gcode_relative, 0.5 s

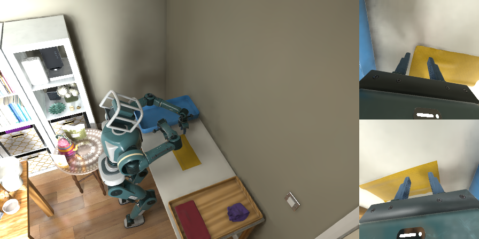R 403 112 832, 23 -6 -97, 7 100 -4, 46. L 551 160 827, 0 -5 -100, 4 -100 5, 45. Base. Camera -37 -1085 2451, 27 62 -73, 93 -36 4

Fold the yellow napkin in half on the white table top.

T1 G91 G1 X7.8 Y39.8 Z-12.4 A-0.7 B0.2 C4.0 S46.1
